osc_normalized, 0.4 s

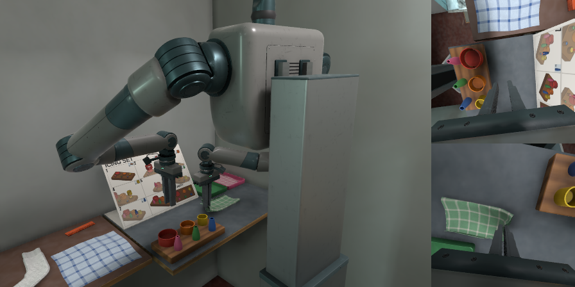R 500 -116 32, 4 1 -100, -15 99 0, 5. L 464 94 128, 0 0 -100, 99 13 0, 26. Base. Camera -494 591 658, 76 -59 -26, -61 -79 -2

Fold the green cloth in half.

[0.012, -0.190, 0.435, 0.017, -0.220, -0.268, 1.00, -0.002, -0.003, 0.002, 0.000, 0.000, 0.000, 0.59, 0.000, 0.000, 0.000]
